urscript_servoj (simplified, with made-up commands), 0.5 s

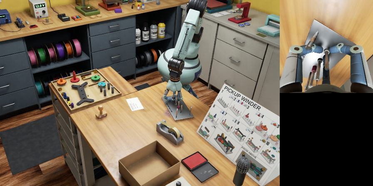R joints 81 38 111 19 32 -141, 39 -467 813, 0 0 -100, 71 70 0, 19, tips 0 -18 132, 15 8 131, -16 8 132. Torso joints 233. Base. Camera 546 -1802 1824, -40 72 -56, 87 49 1
servoj([1.4152, 0.6558, 1.9287, 0.3244, 0.5577, -2.4690])
rq_move(220)
set_thumb([0.000, -0.018, 0.132])
set_index([0.015, 0.008, 0.131])
set_middle([-0.016, 0.008, 0.132])
set_torso([0.233])
set_base([0.000, 0.000, 0.0000])

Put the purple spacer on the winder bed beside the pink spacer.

servoj([1.4173, 0.6423, 1.9303, 0.3187, 0.5691, -2.4643])
rq_move(208)
set_thumb([0.000, -0.021, 0.132])
set_index([0.019, 0.010, 0.132])
set_middle([-0.018, 0.011, 0.133])
